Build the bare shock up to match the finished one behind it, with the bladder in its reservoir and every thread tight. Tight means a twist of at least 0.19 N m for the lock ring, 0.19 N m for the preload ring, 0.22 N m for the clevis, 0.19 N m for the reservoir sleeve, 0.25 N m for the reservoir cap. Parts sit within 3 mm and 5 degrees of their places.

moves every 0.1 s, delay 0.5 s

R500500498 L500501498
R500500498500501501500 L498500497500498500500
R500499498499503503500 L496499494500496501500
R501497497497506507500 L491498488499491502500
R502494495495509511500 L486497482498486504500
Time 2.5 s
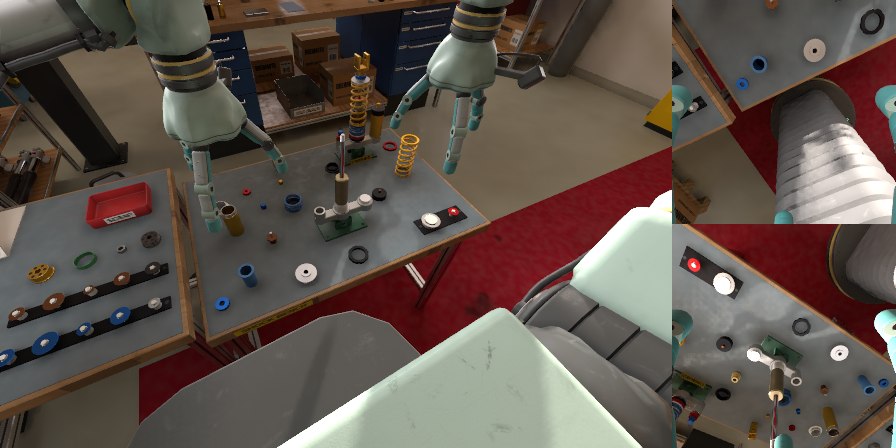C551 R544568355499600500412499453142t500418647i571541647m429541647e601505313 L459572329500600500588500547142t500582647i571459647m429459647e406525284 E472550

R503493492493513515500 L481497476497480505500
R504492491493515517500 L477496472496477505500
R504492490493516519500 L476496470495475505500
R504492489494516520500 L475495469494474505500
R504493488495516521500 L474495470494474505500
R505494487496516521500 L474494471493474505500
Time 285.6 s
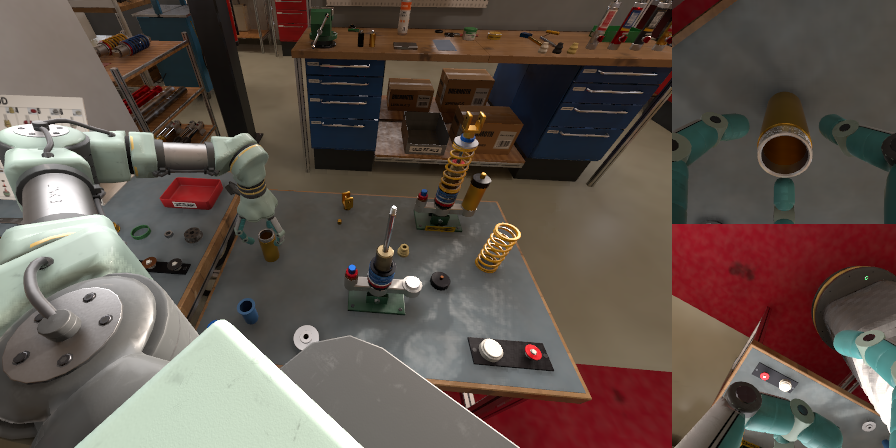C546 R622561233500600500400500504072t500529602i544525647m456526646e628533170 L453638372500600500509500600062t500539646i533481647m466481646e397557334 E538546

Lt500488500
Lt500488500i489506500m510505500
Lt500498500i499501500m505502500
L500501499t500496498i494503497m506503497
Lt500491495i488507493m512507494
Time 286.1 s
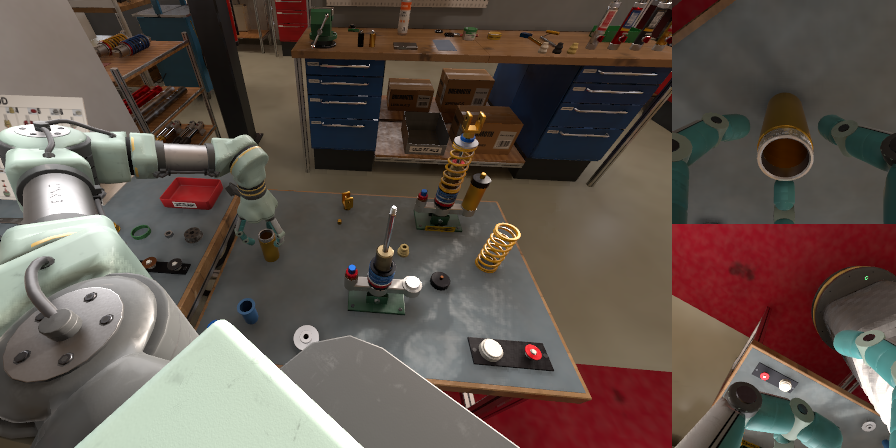C546 R622561233500600500400500504071t500529603i544525647m456526646e628533170 L453638372500600500509500600053t500534647i530483647m469483646e397557334 E538546

Lt500487494i484509492m515509492
L500499499t500488495m515509493
L501493500
L504485500m514509494
Re500498501 L514474502e507491507
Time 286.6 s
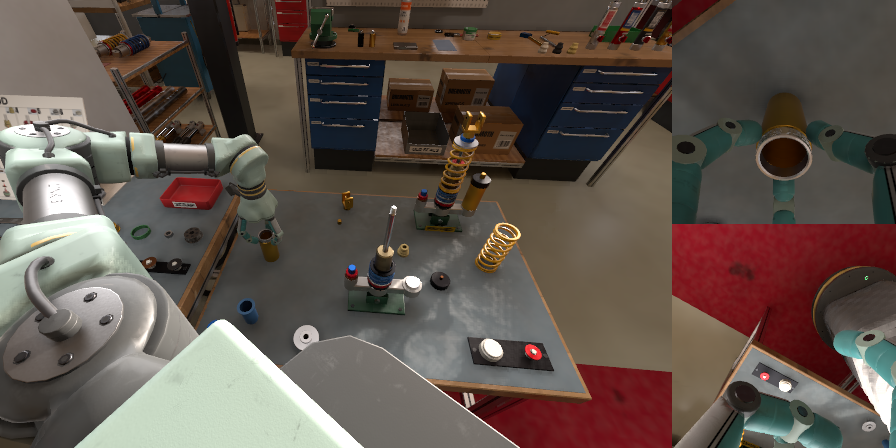C546 R622561233500600500400500504071t500529603i544525647m456526646e628533170 L453638372500600500509500600040t500528647i524486647m475485646e397557334 E538546

L525465504
L538456505
L547451504
L553449503
L557449502
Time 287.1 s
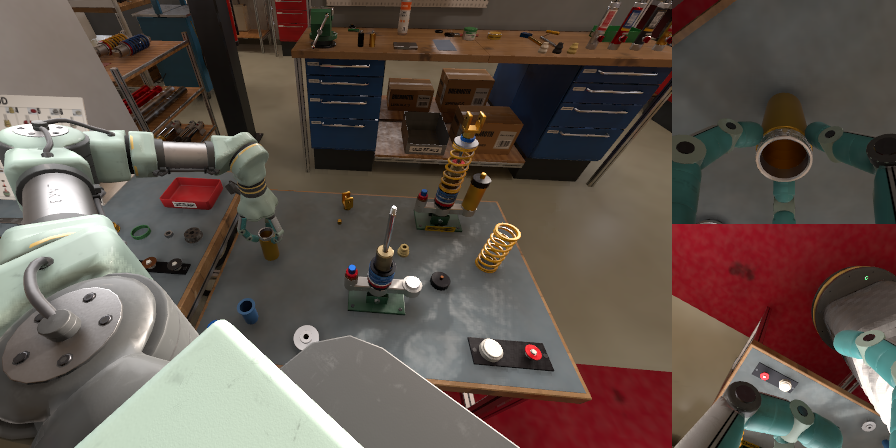C546 R622561233500600500400500504072t500529602i544525647m456526646e628533170 L453636372500600500509500600038t500527646i523487646m476486646e397557334 E538546

L557449502
L558450502
L558452499
L560454495
L559455492e554470517
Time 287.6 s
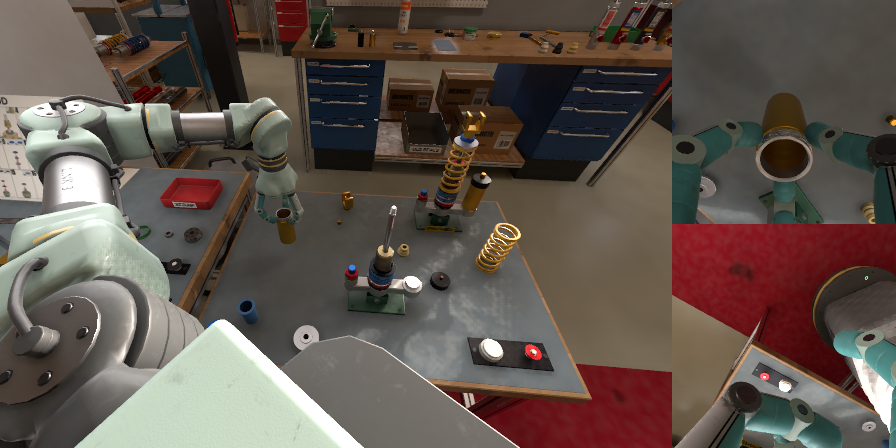C546 R622561233500600500400500504072t500529602i544525647m456526646e628533170 L471617374500600500509500600038t500527646i523487646m475486646e408551342 E538546

L559455491
L560457490
L562460489
L564464485
L565468481
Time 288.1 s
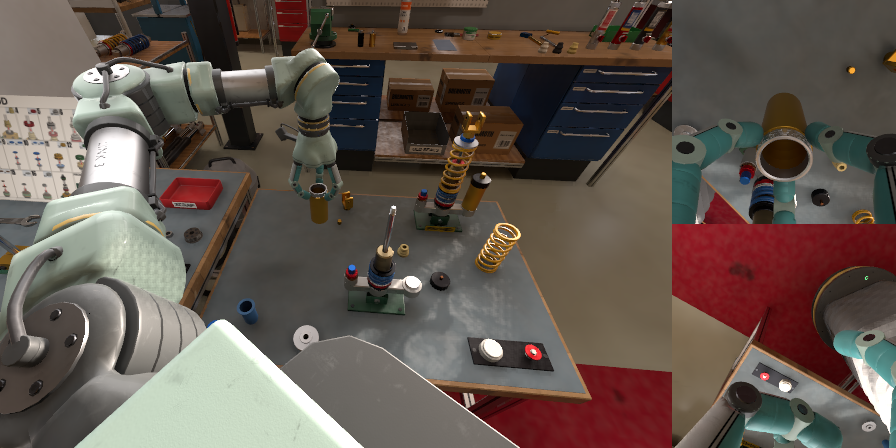C546 R622561233500600500400500504071t500528603i544525647m456526646e628533169 L494599374500600500509500600038t500527646i523487646m475486646e426542350 E538546

L564474473
L562481465
L557494456
L550508450i486509494m514509494
L539525446
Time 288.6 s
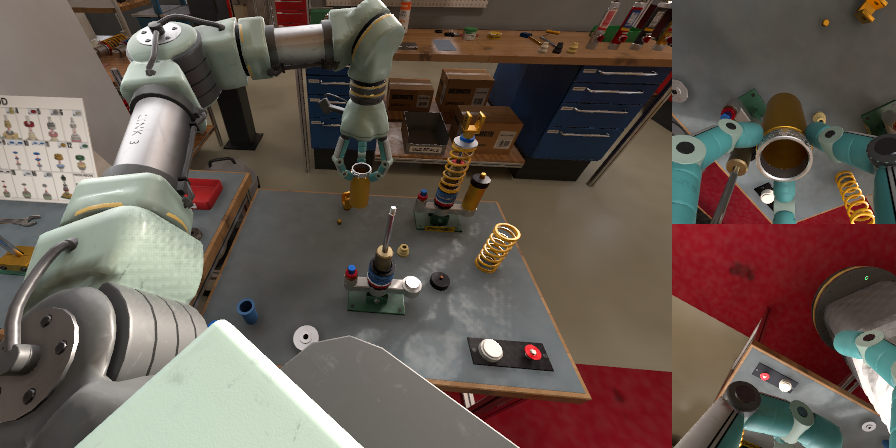C546 R622561232500600500400500504072t500529602i544525647m456526646e628533169 L515585370500600500509500600038t500527646i523487646m475486646e444533353 E538546

L529539445
L517550450
L508558457
L502562469
L499564480
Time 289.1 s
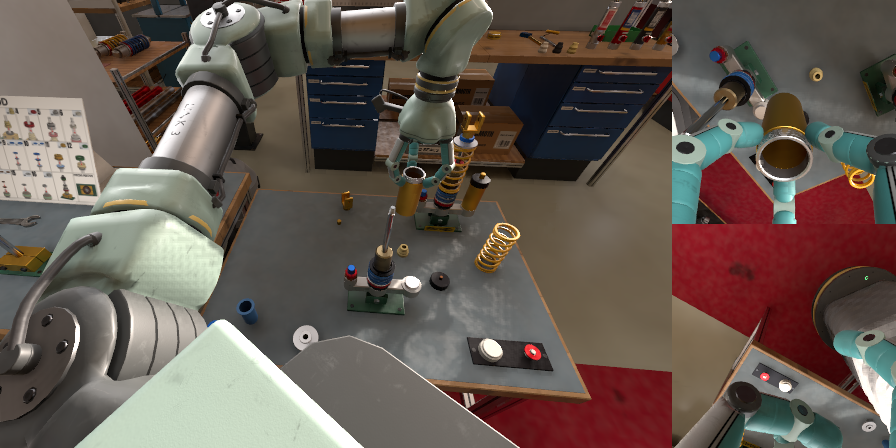C546 R621561232500600500400500504072t500529602i544525647m456526646e628533169 L539581354500600500509500600038t500527646i523487646m475486646e469529353 E538546

L498556490
L498545496
L498528499
L498515500
hold
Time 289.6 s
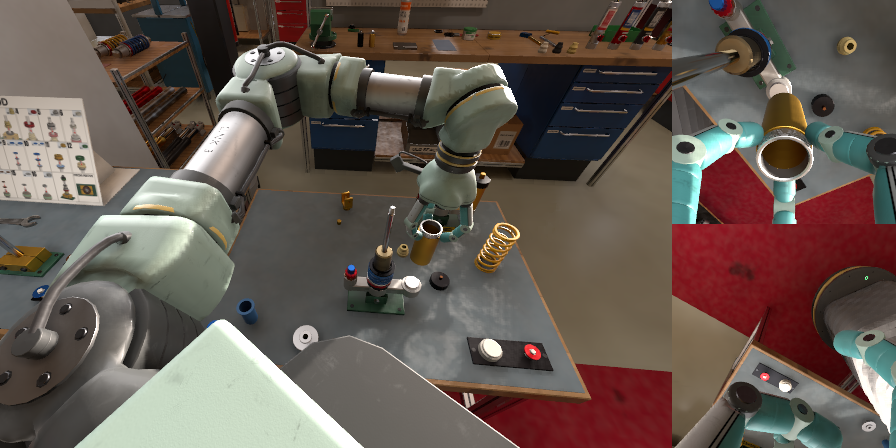C546 R621561232500600500400500504071t500529603i544525647m456526646e628533169 L544600339500600500509500600038t500527646i523487646m476486646e475540354 E538546

hold
hold
hold
hold
L498500500
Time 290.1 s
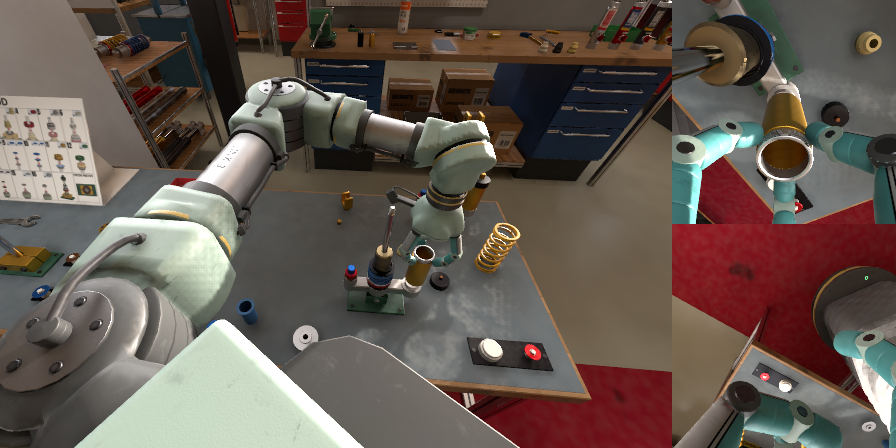C546 R621561232500600500400500504071t500529603i544525647m456526646e628533169 L544614337500600500509500600038t500527646i523487646m476486646e476550355 E538546

L497500501
hold
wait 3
L499501500i487509495m514510494
L498504500
L498506500
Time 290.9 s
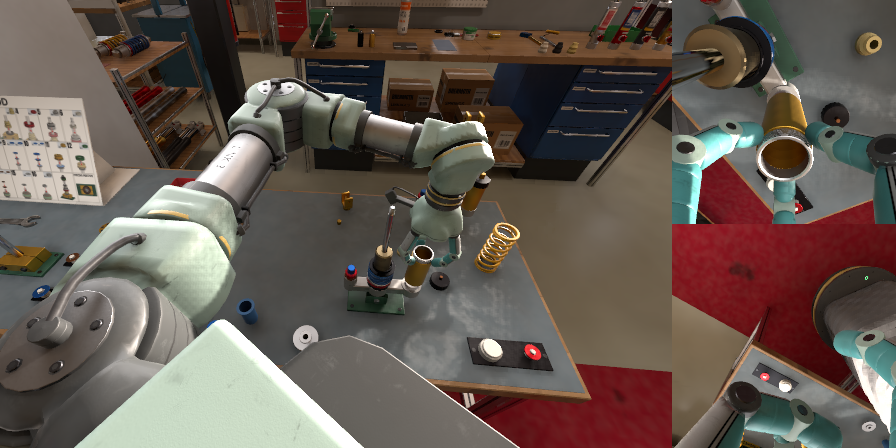C546 R621561232500600500400500504071t500528603i544525647m456526646e628533169 L543614337500600500509500600038t500527646i523487646m476486646e475551355 E538546

L498508500
L498508500
L498508499
L498507499
L498506499
L499506499
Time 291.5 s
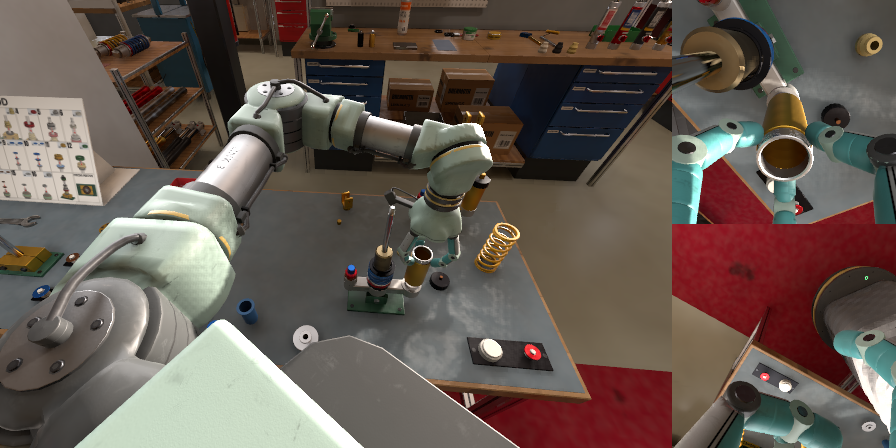C546 R621561232500600500400500504071t500529603i544525647m456526646e628533169 L543616337500600500509500600038t500527646i523487646m475486646e475551355 E538546

L499506500
hold
L499503500
hold
hold
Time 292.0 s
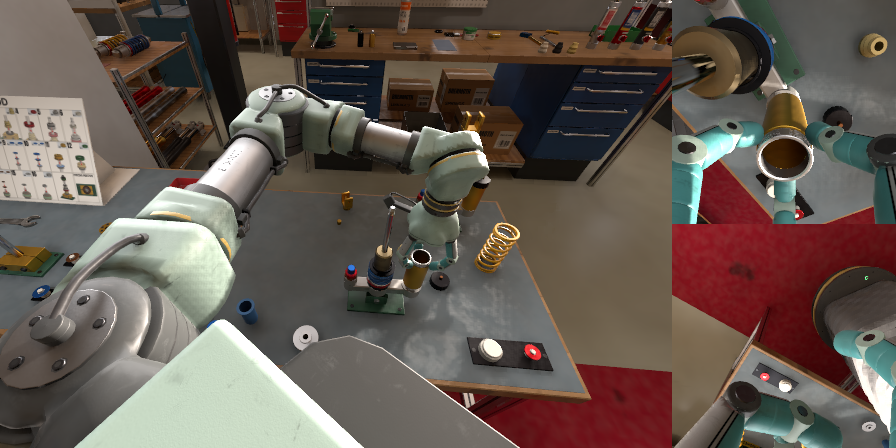C546 R621561232500600500400500504072t500529602i544525647m456526646e628533169 L543618337500600500509500600038t500527646i523487646m475487646e475553355 E538546

L499501500500521500500
L499501500500542500500
L499501500500561500500i487510494
L499501500500569500500
L499500500500571499500
L499500500500572499500
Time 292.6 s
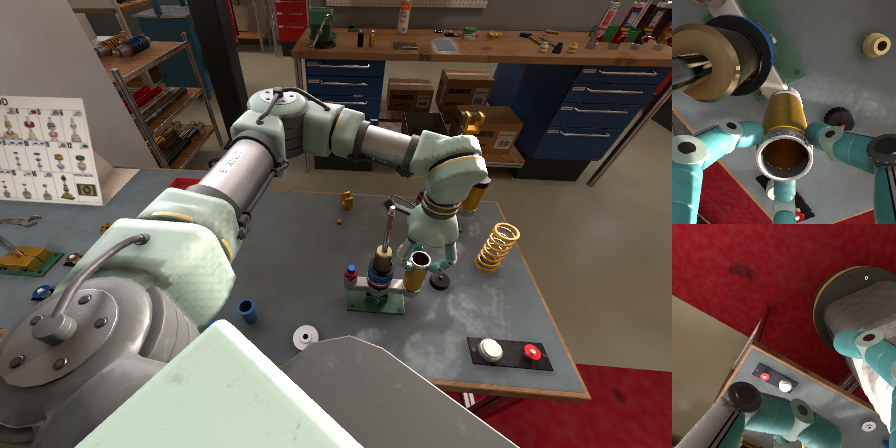C546 R621561233500600500400500504072t500529602i544525647m456526646e628533170 L543620337500600500509500600038t500527646i523487646m475486646e475554356 E538546

L499500500500572499500
L499500499500572500500
L499499499500572500500
L498499499500571500500
L498500500499571500500
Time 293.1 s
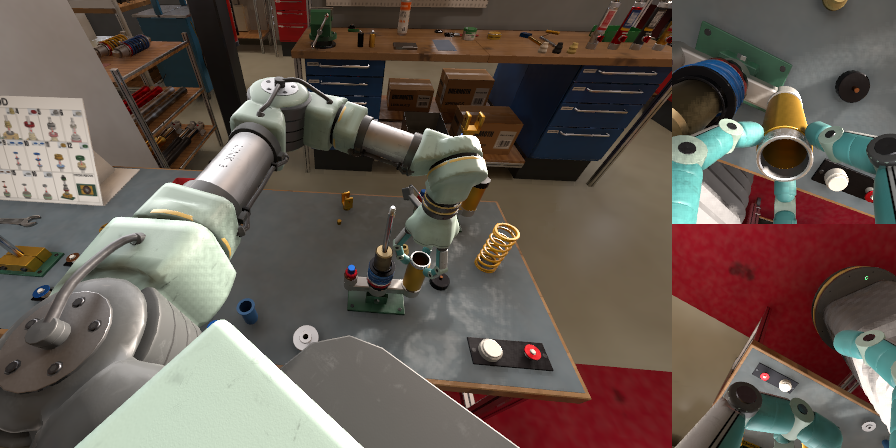C546 R621561233500600500400500504071t500529603i544525647m456526646e628533170 L543620337500600500577500564038t500527646i523487646m475487646e476548355 E538546

L498500500499571500500
L498500500499572500500
L498500499500572500500
L498499499500572500500
L498499499500572500500
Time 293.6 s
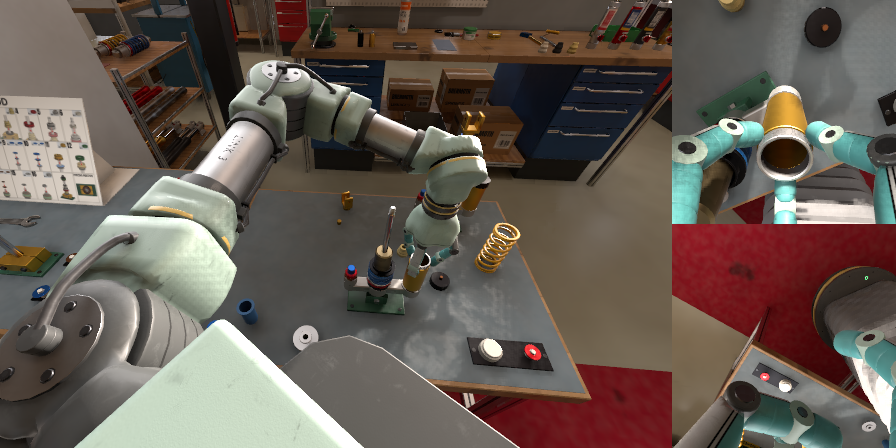C546 R621561232500600500400500504071t500529603i544525647m456526646e628533169 L543620337500600500599500483038t500527646i523487646m475487646e477544354 E538546

L498499500500572500500
L498500500499572500500
L498500500499572500500
L497500500499571500500
L497500500500571500500
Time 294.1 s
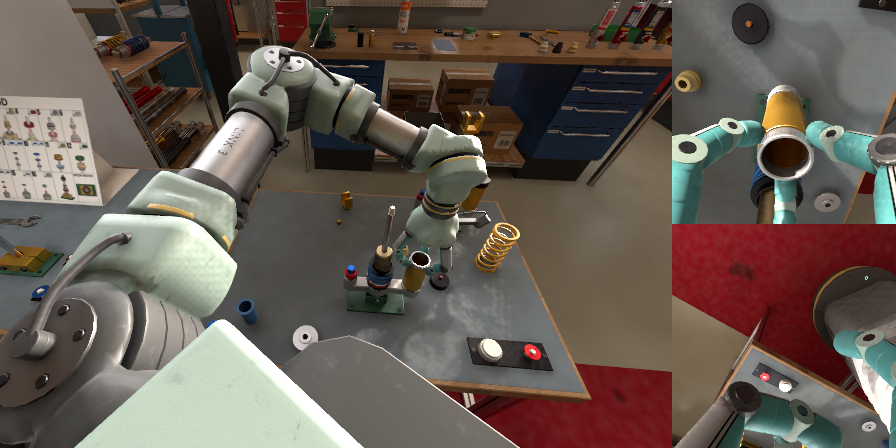C546 R621561232500600500400500504072t500529602i544525647m456526646e627533169 L543620337499600500535500406038t500528646i523488646m476487646e478539353 E538546

L497500500500568500500
L497500501500551500500
hold
hold
hold
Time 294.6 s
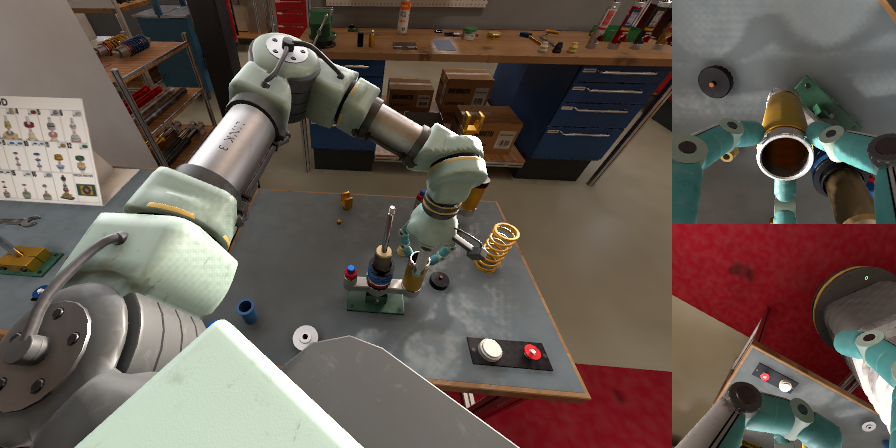C546 R621561232500600500400500504071t500529603i544525647m456526646e627533169 L543620337499600500444499417038t500528646i523488646m476487646e479535353 E538546

hold
hold
L498500501t500490497i490508496m510507496
L499501501501494500500t500497499i496503499m503502499
L499500500501476500500t500501500i500499500m499500500
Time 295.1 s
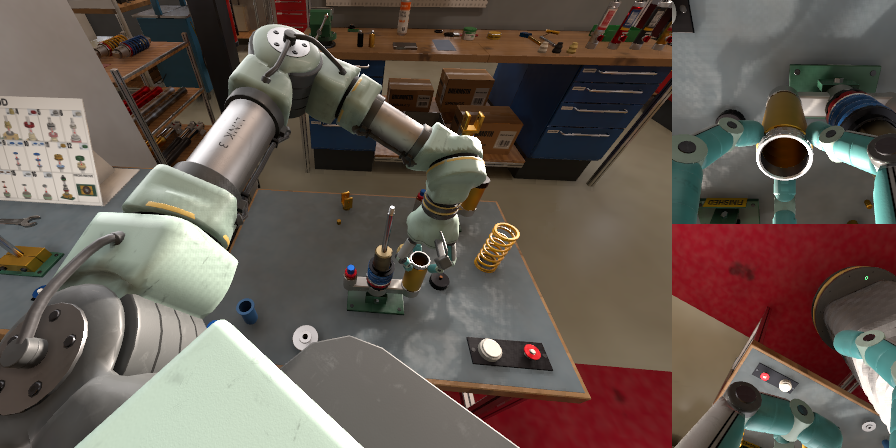C546 R621561233500600500400500504071t500528603i544525647m456526646e627533170 L543620337499600500409499458038t500528646i524488646m476487646e480534352 E538546

L499501500501455500500t500502500i501499500m498499500
L498501500500438500500t500503500i502498500m497499500
L498501500500430500500t500503500i502498500m497499500
L498501500500427500500
L499501500500427500500i503498500m498499500
L499501500500426500500t500501500i502498500m499499500
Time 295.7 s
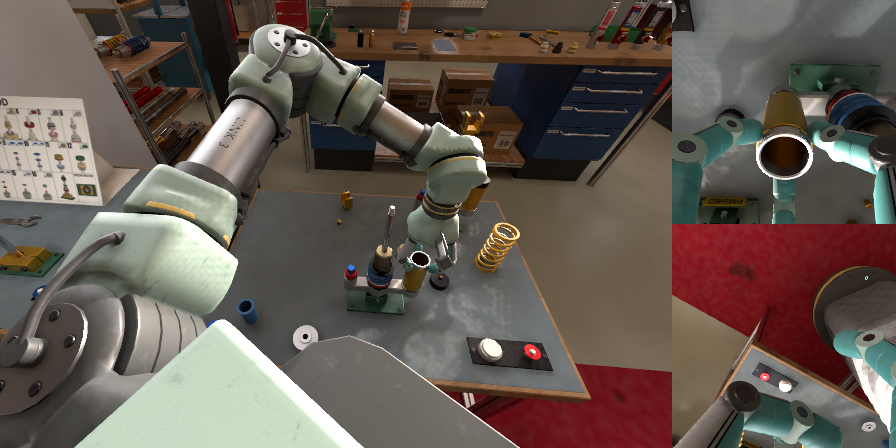C546 R621561233500600500400500504071t500529603i544525647m456526646e628533170 L543620337499600500414500449042t500529646i526488647m475486646e480534352 E538546

L499500500500426500500m499499500
L499501500500426500500t500501500
L498501500500426500500m499499500
L499501500500426500500
L498501500500427500500
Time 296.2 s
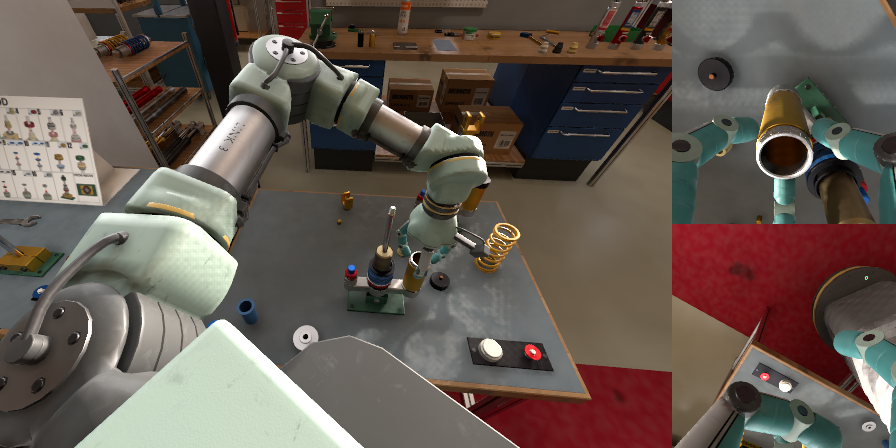C546 R621561232500600500400500504072t500529602i544525647m456526646e628533169 L543620337499600500489500401049t500533646i529485647m472485646e479538353 E538546

L499501499500427500500
L499501500501427500500i500499499
L499501499500426501500
L499500500501426501500i500499500
L499500500500426500500e499509501
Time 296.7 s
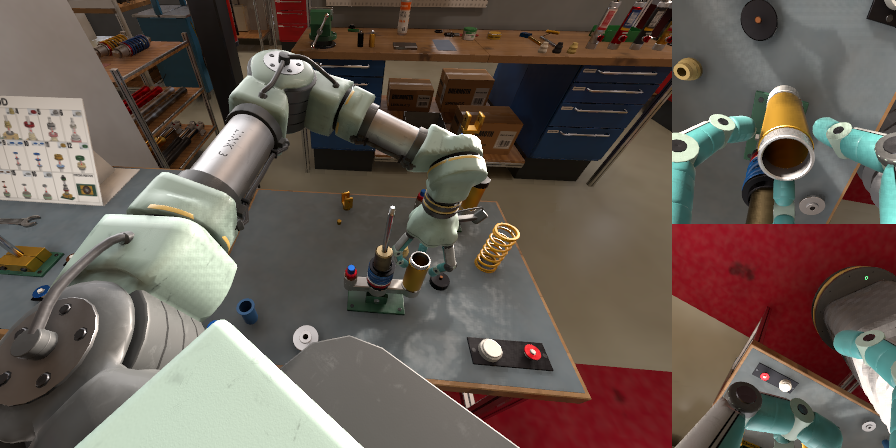C546 R621561232500600500400500504071t500529603i544525647m456526646e628533169 L543620337499600499570500429051t500534646i529484647m471483646e478542354 E538546

L499501500501426500500
L498501499500426500500
L498501499500426500500
L498501499500426500500
L498501499500430500500
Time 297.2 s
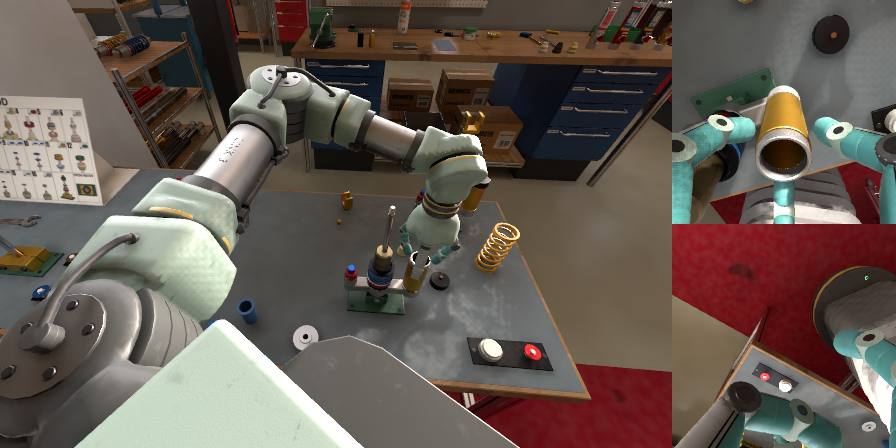C546 R621561232500600500400500504071t500528603i544525647m456526646e628533169 L544620337500600499596501527052t500534646i529483646m471483646e477547355 E538546

L499500499501448500500
hold
L499500500
L499501500500496500500
hold
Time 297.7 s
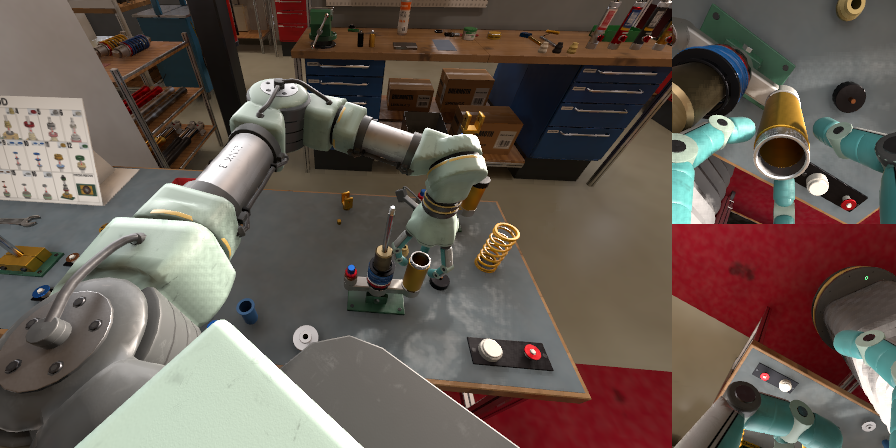C546 R621561232500600500400500504072t500529602i544525647m456526646e628533169 L544620337500600500531500595051t500534646i529483647m471483646e476552355 E538546

hold
L499501500500501500500t500496500i496502500m503502500
L498501499500506500500t500488500i490506500m510505500
L498500499500524500500i489506500m510505500
L499500499500545500500t500496500i499501499m507504500
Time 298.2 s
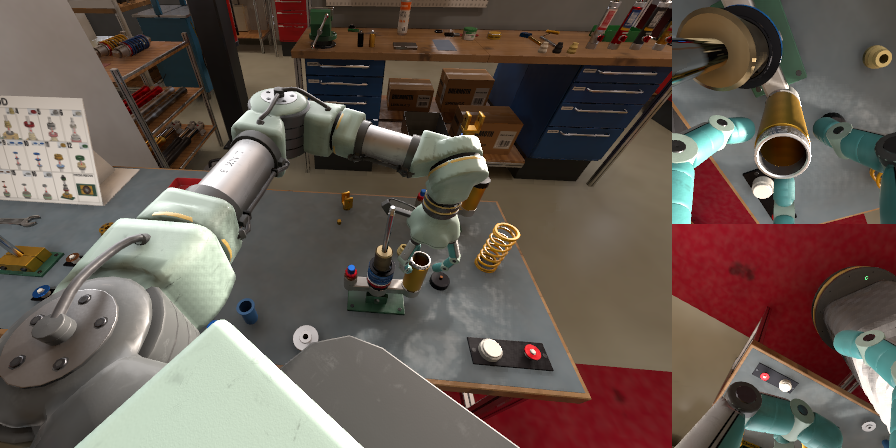C546 R621561232500600500400500504072t500529602i544525647m456526646e628533170 L544619337500600500495500600051t500534646i529483647m471483646e476554355 E538546

L499500499500561500500t500497497i494505496m505502497
L499501499500570500500t500492496i489508494m510505495
L499500500500572500500i488508495m510505495
L499500500500574500500t500491497i488508495m511504496
L499500500500574500500t500490496i486509494m513505495
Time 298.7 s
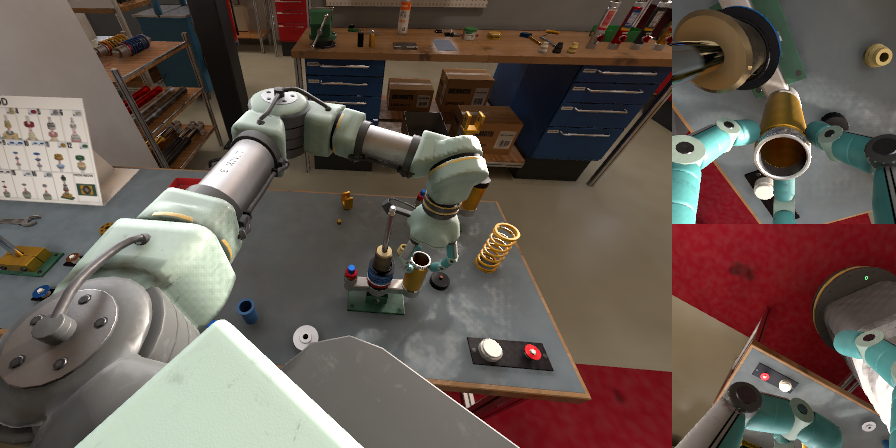C546 R621561232500600500400500504071t500529603i544525647m456526646e628533169 L544619337500600500506500600040t500527648i524485648m475486647e476553355 E538546

L499500500500574500500t500489496i485510493m515506494
L499500501500574500500i484511493
L499500501499574500500t500489496i485511493m515507493
L499500500500574500500m516507493
L499499500500573500500
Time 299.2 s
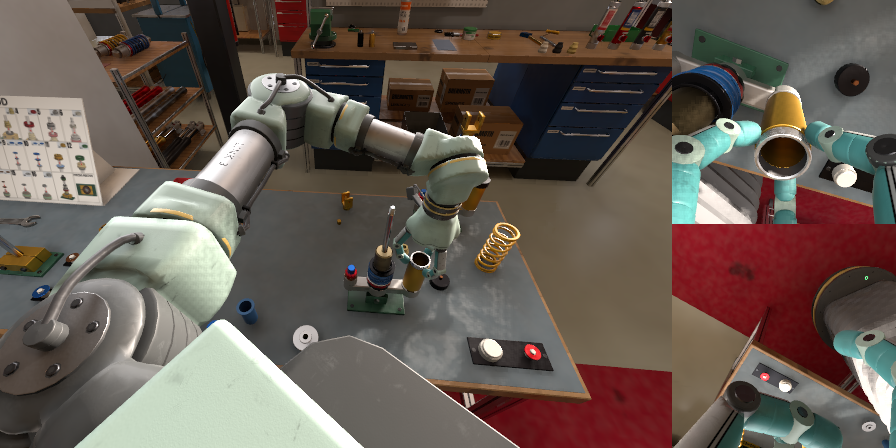C546 R621561232500600500400500504071t500529603i544525647m456526646e628533169 L544620337500600500577500564039t500527646i524485646m476487646e477548355 E538546

L498499500500574500500
L498499501500574500500
L498499501500574500500
L498499501500574500500
L498499501500574500500
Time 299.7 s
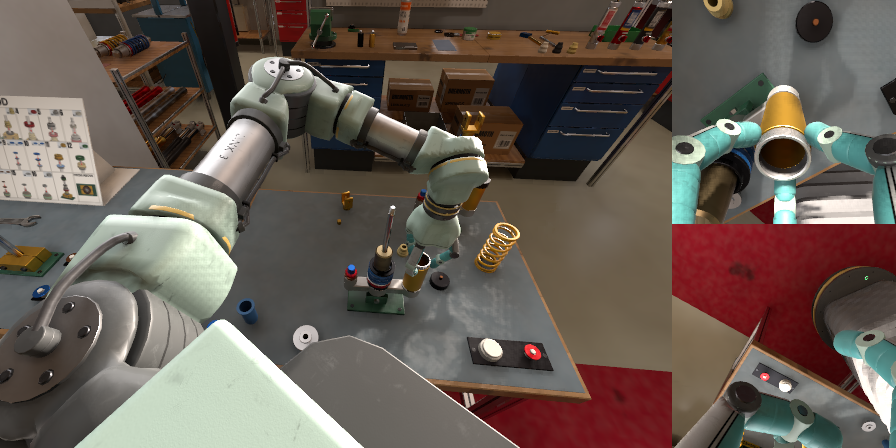C546 R621561233500600500400500504072t500529602i544525647m456526646e628533170 L544620337499600500593501462039t500526646i523485646m475487646e478542354 E538546

L498499501500574500500
L499499501500573500500
L499499501500573500500
L500499501500573500500t500488495i486511493m516505493
L500499501500570500500
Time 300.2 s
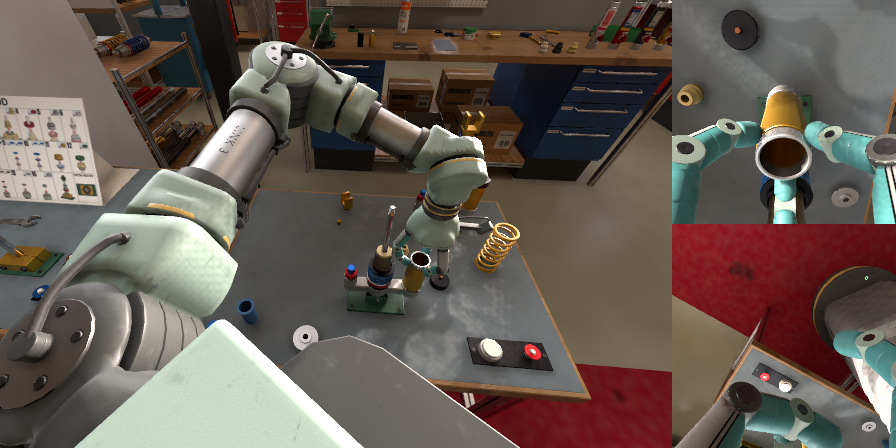C546 R621561233500600500400500504071t500529603i544525647m456526646e628533170 L543620336499600500520500402039t500527646i523486646m476487646e479537353 E538546

L500499500500552500500
L500499500500531500500
Lt500487495i485509493m514505494
L499499500
hold
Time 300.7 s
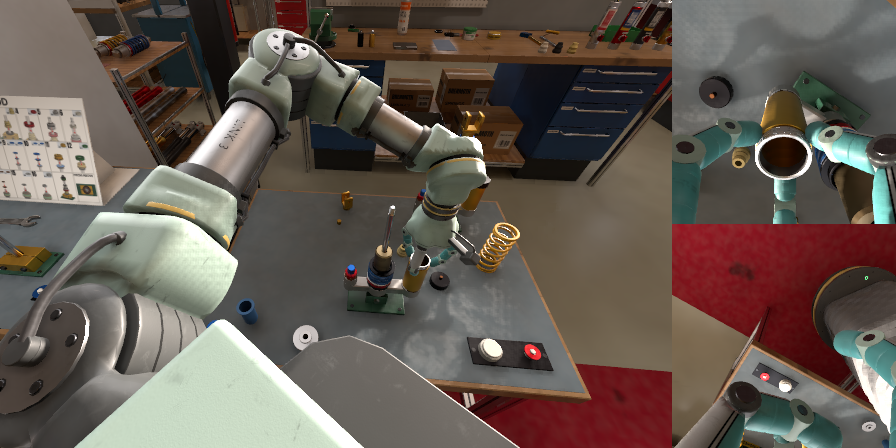C546 R621561233500600500400500504071t500528603i544525647m456526646e628533170 L543620337500600500430500428039t500527646i524487646m476487646e480534352 E538546

hold
Lt500490497i489507496m511505496
L499500500500495499500t500497499i496502499m504502499
L499500500500476499500t500501500i501500500m499500500
L499500500500455499500t500502500i502499500m498499500
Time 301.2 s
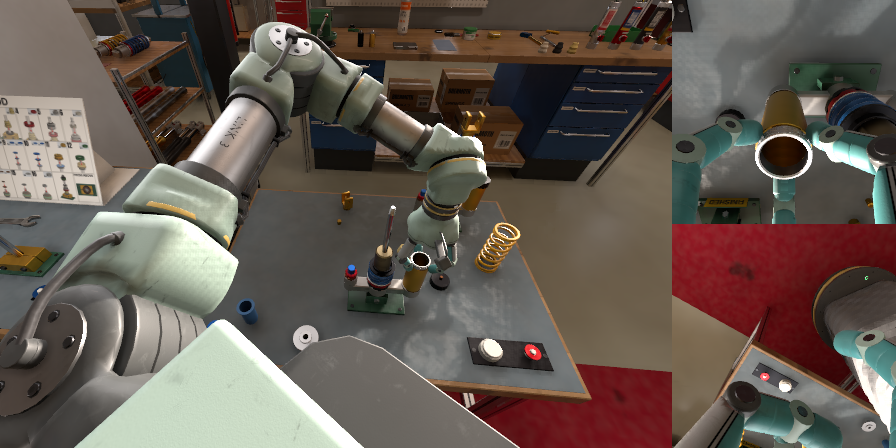C546 R621561232500600500400500504072t500529602i544525647m456526646e628533169 L543620337499600500409500458039t500528646i524487646m477487646e481533352 E538546

L499501499500438500500t500503500i502498500m497498500
L499501499501430500500t500503500i503497500m497498500
L499502499501428500500
L498501500501427500500m498499500
L498501500500426499500i501499500m498499501
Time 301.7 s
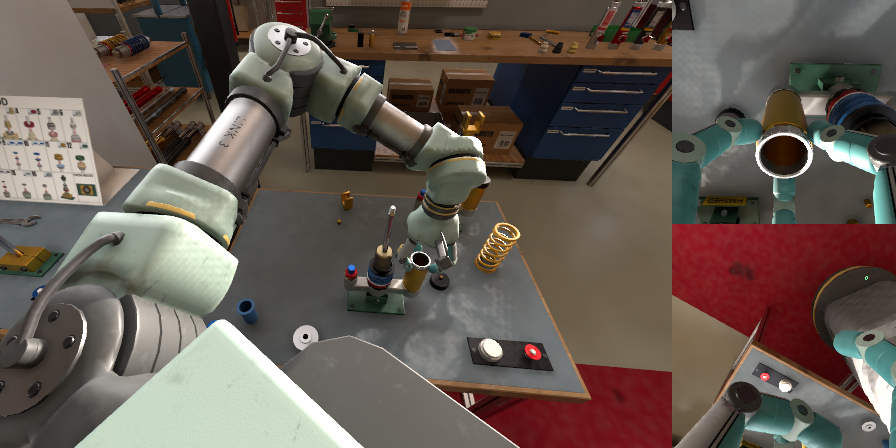C546 R621561232500600500400500504072t500529602i544525647m456526646e628533169 L543620337500600500412500453041t500529647i526487647m476487646e480533352 E538546

L498500500500426499500t500501500
L498501500500426499500i500499500
L498501500500426500500m499499500
L498501499501426500500
L499501499501426500500
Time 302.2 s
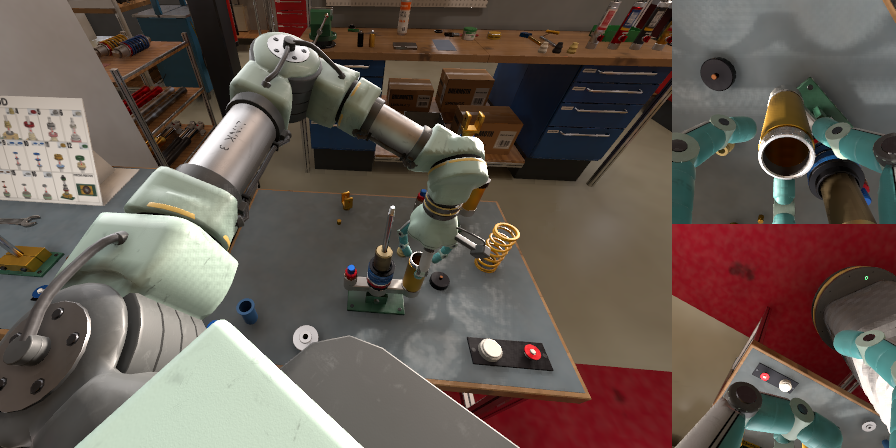C546 R621561232500600500400500504071t500529603i544525647m456526646e627533170 L543620337499600501489501401049t500533647i529484647m472484646e479537353 E538546

L499501499501427500500
L499501500501427499500
L498500500501427499500
L498501500500426499500
L498500500500426499500
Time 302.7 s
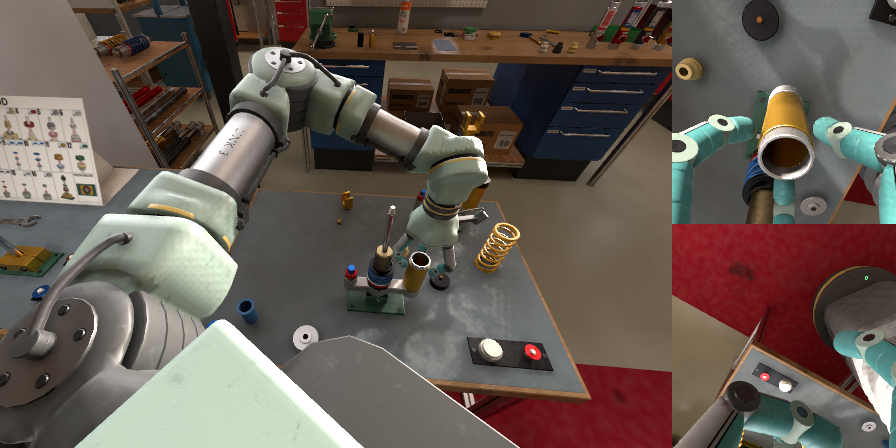C546 R621561232500600500400500504071t500529603i544525647m456526646e628533170 L543620337499600500570501428052t500534647i529483647m471483647e478541354 E538546

L498501500500426500500
L498501500501426500500
L499501500501426500500
L499500500501426499500
L499501499500430499500
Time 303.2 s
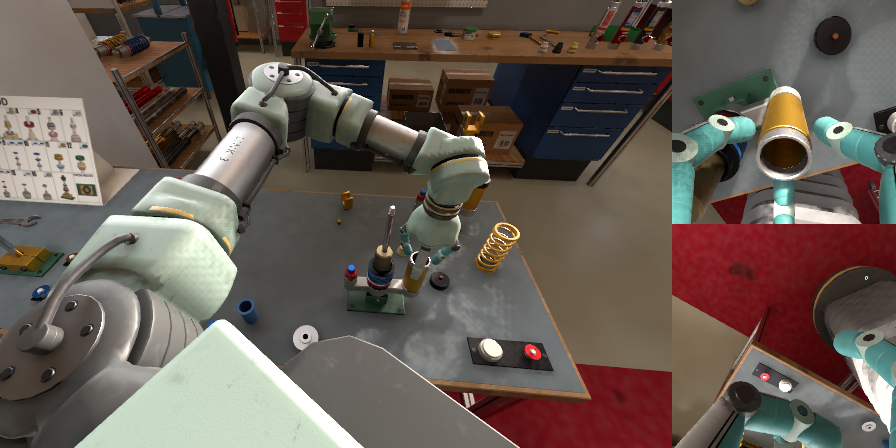C546 R621561232500600500400500504072t500529602i544525647m456526646e628533169 L544620337499600501596501527052t500534647i529483647m471483647e477547355 E538546

L499500499500448499500
hold
hold
hold
L499501500500499500500
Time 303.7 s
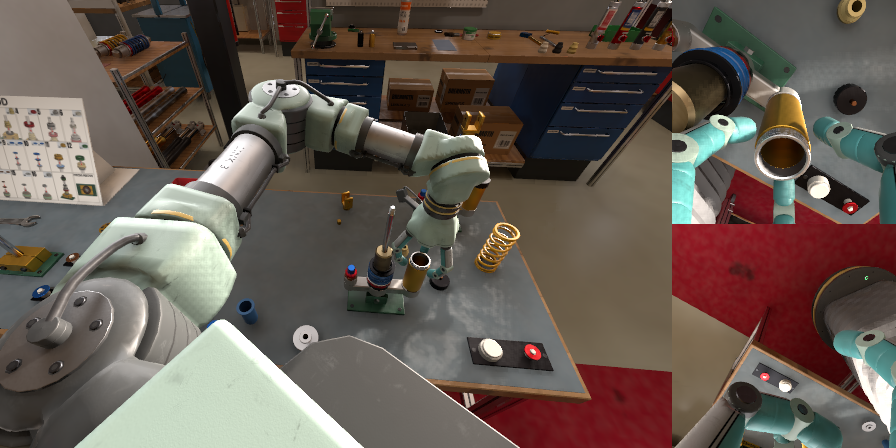C546 R621561232500600500400500504071t500529603i544525647m456526646e627533169 L544620338499600500531500595052t500534647i529483647m471483647e476553355 E538546

hold
Lt500495500i496502500m504502500
L498501500500501500500t500487500i489506500m511506500
L498501500500505500500
L499501500500524500500t500500499i498501499m501501499
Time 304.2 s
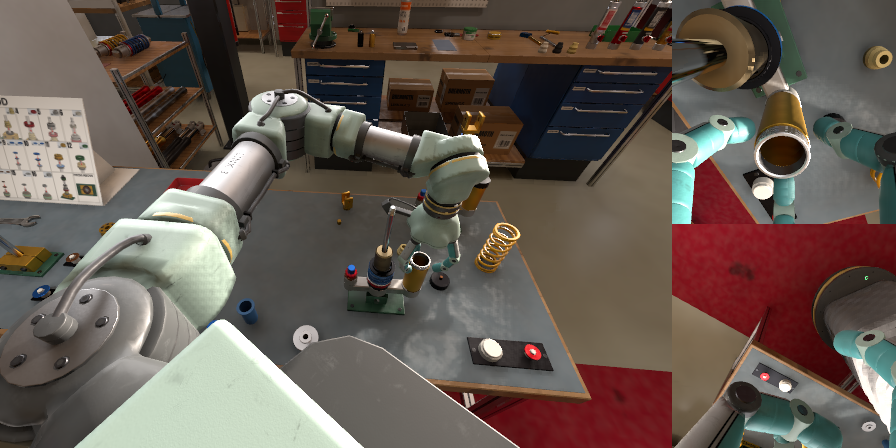C546 R621561232500600500400500504071t500529603i544525647m456526646e628533169 L544619337500600500495500600052t500534647i529483647m471483647e476555355 E538546

L499501500500544500500t500498497i493504496m506503496
L499502500500562500500t500493495i488508493m512506493
L499501500500570500500t500493497i490508495m512504495
L499500500500573500500t500493497i489509494m513505495
L499500499500573500500t500492497i487510494m514505495
L499500500499574500500t500490497i486511494m516506494
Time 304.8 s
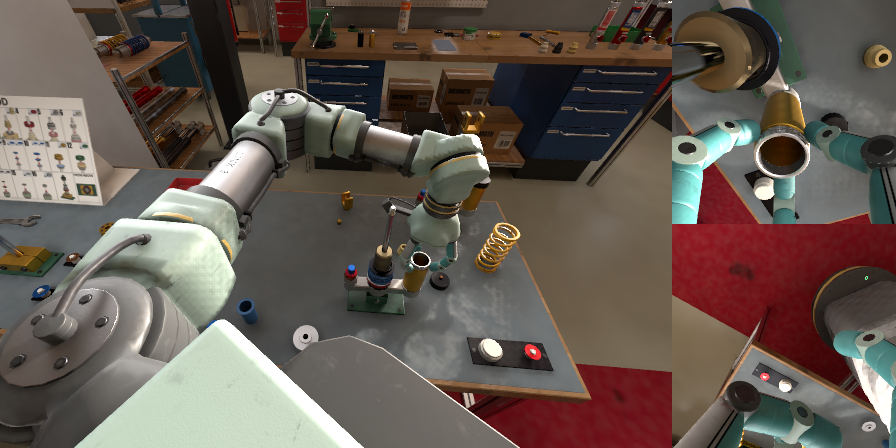C546 R621561232500600500400500504071t500529603i544525647m456526646e628533170 L544619338499600500506500600041t500527647i525484648m474486647e476553355 E538546

L499500500499574500500
L499500500499574500500
L498500500500574500500i486510493
L498500501500574499500
L498500501500574499500
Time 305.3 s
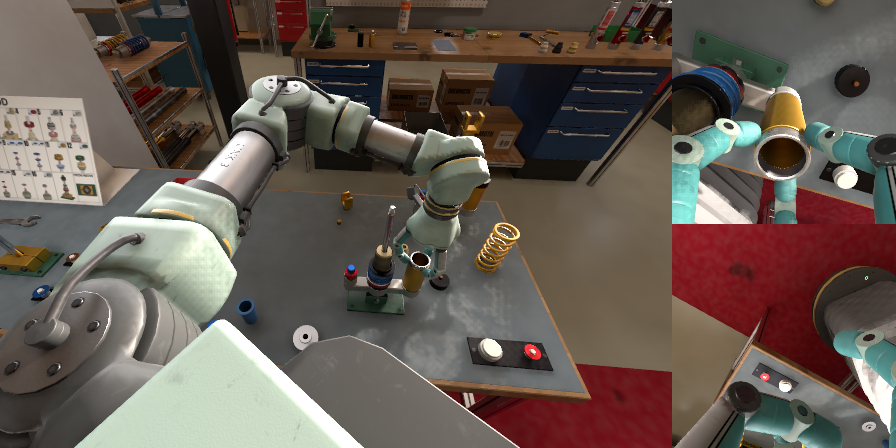C546 R621561233500600500400500504072t500529602i544525647m456526646e628533170 L544620337499600500577500564039t500526645i524485646m475487646e477549355 E538546

L499500501500573500500m517505493
L499500501500573500500
L499500501500574500500
L499500502500574500500
L499500502500574500500
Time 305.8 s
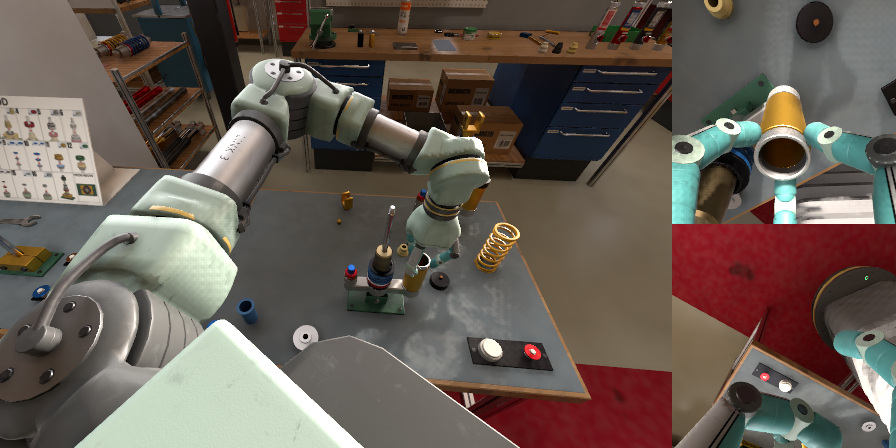C546 R621561233500600500400500504071t500529603i544525647m456526646e628533170 L544620337499600500593501462039t500526646i524486646m475487646e478543354 E538546

L500500502500574500500t500490496m517504494
L500500502500574500500
L500500501500574500500
L500500501500574500500
L500500501500570500500
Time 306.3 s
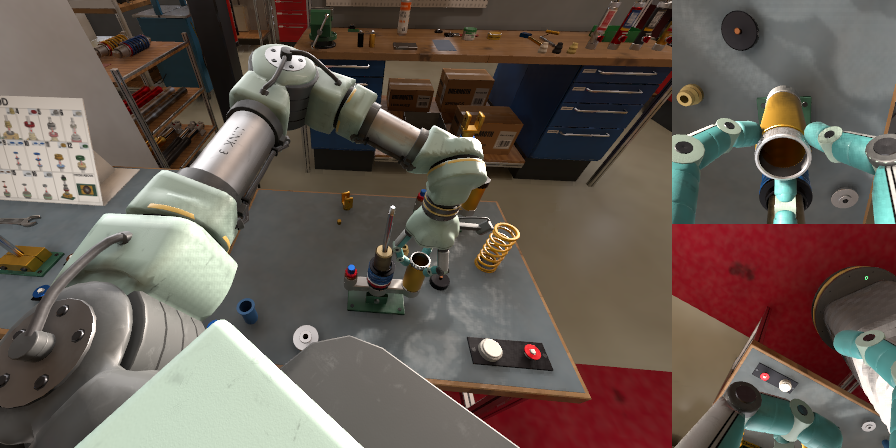C546 R621561233500600500400500504071t500528603i544525647m456526646e628533170 L543620337500600500520500402039t500527646i524486646m475487646e479538353 E538546

L500500501500552500500
Lt500489496m515503495
L500500500500513499500
hold
hold
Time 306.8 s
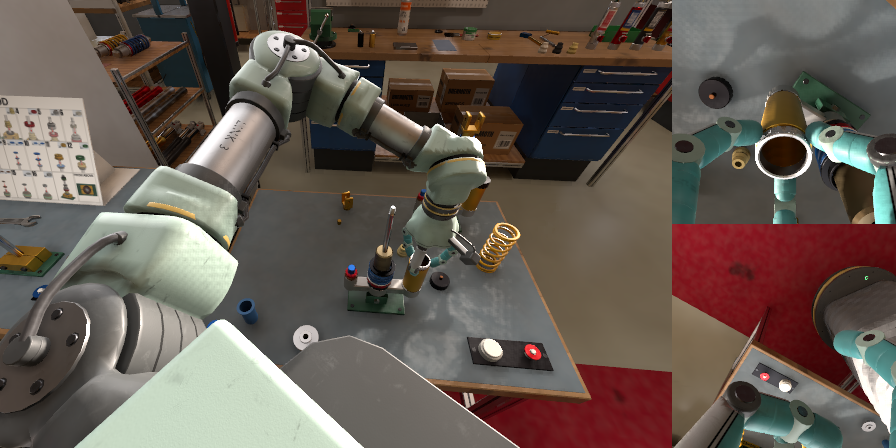C546 R621561233500600500400500504072t500529602i544525647m456526646e628533170 L543620337499600500437500422039t500527646i525487646m476488646e480535353 E538546

hold
L500501500500499500500t500491497i488506496m511503496
L500501500500494500500t500497499i496502499m504501499
L500501500500476500500t500501500i501500500m499500500
L500501500500455499500t500502500i502499500m498499500
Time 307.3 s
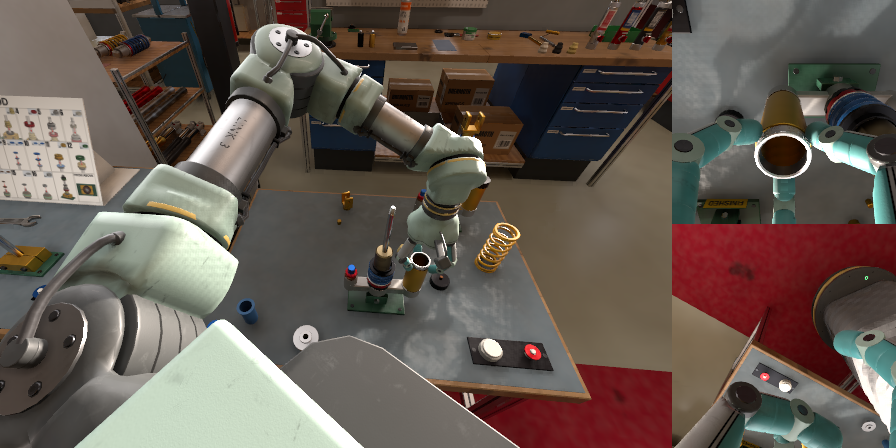C546 R621561233500600500400500504072t500529602i544525647m456526646e628533170 L543620337499600500409499458039t500527646i525487646m477487646e480534352 E538546

L499501499501438499500t500503500i502498500m497498500
L499501499501429500500t500502500i503498500m497498500
L498500499501427500500t500502500i502499500
L498500499500426500500
L498500499500426500500i500499500m498499500
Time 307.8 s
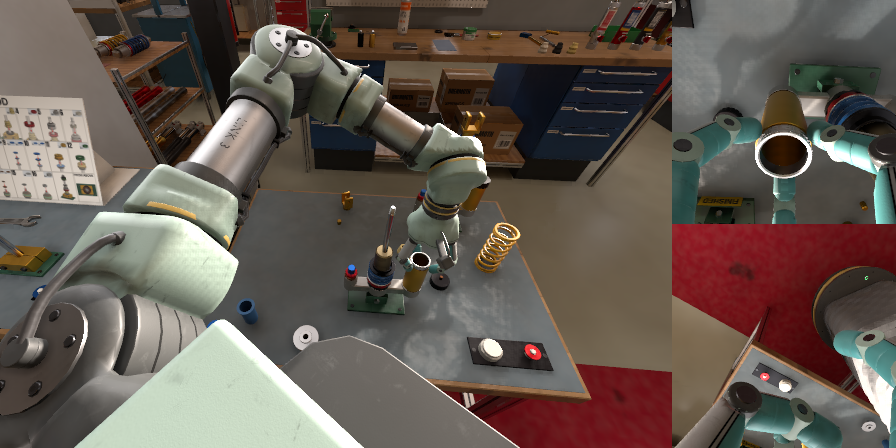C546 R622561233500600500400500504071t500529603i544525647m456526646e628533170 L543620337499600500414499449042t500529646i527488646m476487646e481534352 E538546

L498501499500426500500t500501500i500498500m498499500
L498501500500426500500
L498502500501426500500i500498500
L498501500501426500500m499499500
L499501500501427500500m499499501
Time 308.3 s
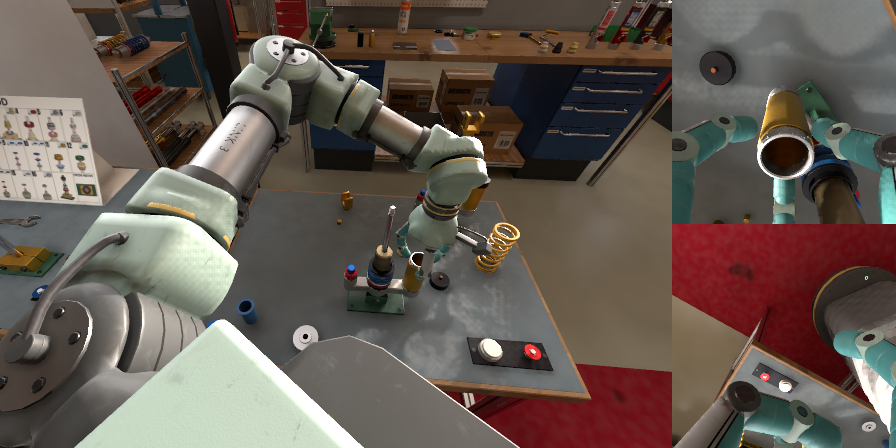C546 R621561232500600500400500504071t500529603i544525647m456526646e628533170 L543620337499600500499500400049t500533646i529486646m472485646e479538353 E538546

L499501500501427500500e500508501
L499501500501427500500
L499501500500426500500
L499501500500426499500
L499501500500426499500
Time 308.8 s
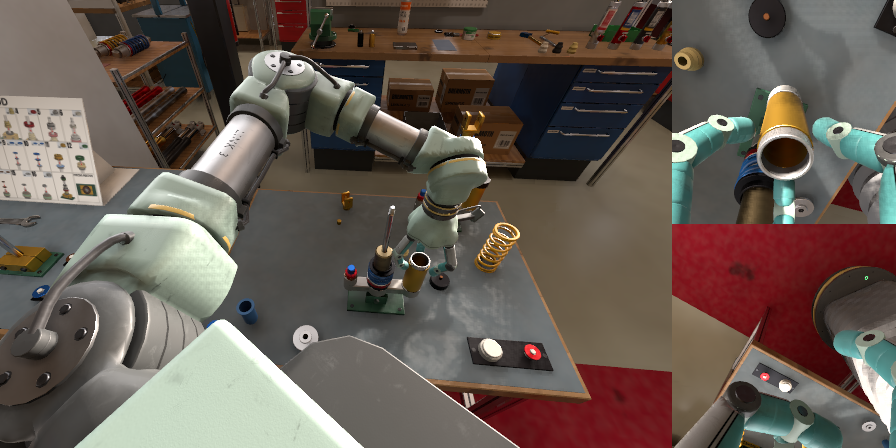C546 R621561232500600500400500504072t500529602i544525647m456526646e628533169 L543620337499600500582501443051t500533646i529483646m471483646e478542354 E538546

L499501500501426500500
L499501499501426500500
L499501499501426500500
L498501499500426500500
L498501500500430500500
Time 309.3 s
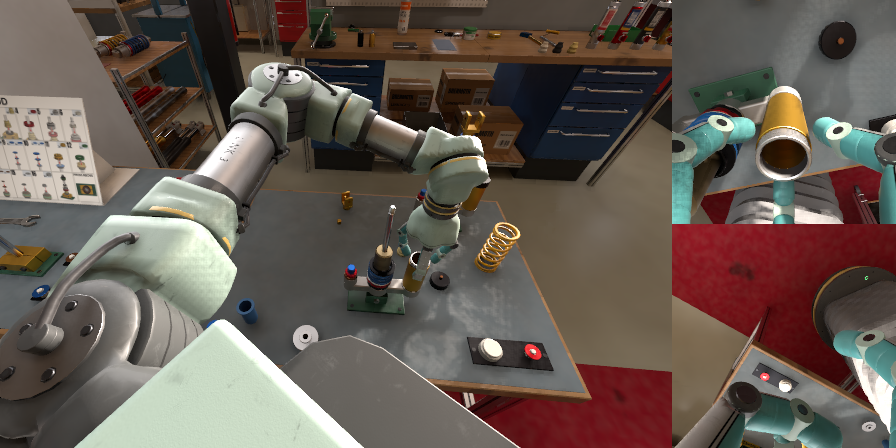C546 R621561232500600500400500504072t500529602i544525647m456526646e627533170 L544620337500600500593500537052t500533646i529483646m470483647e477546355 E538546

L498500500500448500500
hold
hold
L499501500500496500500
hold
